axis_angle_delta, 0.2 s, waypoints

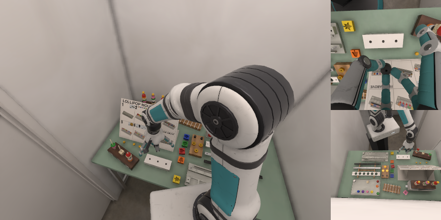R 409 176 200, 2 -1 -100, 99 16 1, 19, tips 0 -16 145, 89 -29 145, 11 15 146, -11 15 146, -89 -29 145. Base. Camera 21 177 878, 69 -10 -72, -14 -99 0

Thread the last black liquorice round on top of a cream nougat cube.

position: 1.3 5.4 0.1; rotation: 0.38 0.14 0.91 2.7; gripper: 0.5; thumb: 0.0 0.8 -0.4; index: 0.0 0.0 0.0; middle: -0.5 -0.6 -0.4; ring: 0.5 -0.7 -0.4; little: 0.0 0.0 0.0
base: 0.0 0.0 0.0
